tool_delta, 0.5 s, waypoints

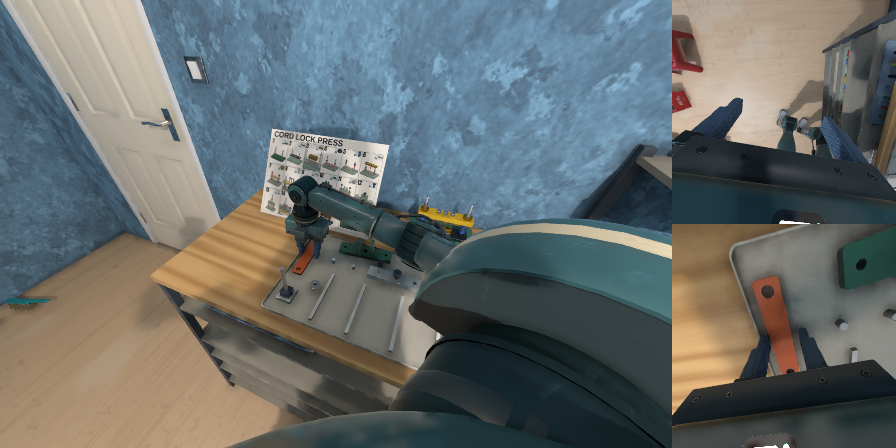R -79 515 521, 0 100 0, 93 0 -37, 40. L -448 281 -38, -14 98 11, 62 0 79, 110. Base. Head -42 38. Camera 1357, 0 62 79, 100 0 0

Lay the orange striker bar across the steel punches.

R500502503500500500496 L500500500 B500500500 E500500
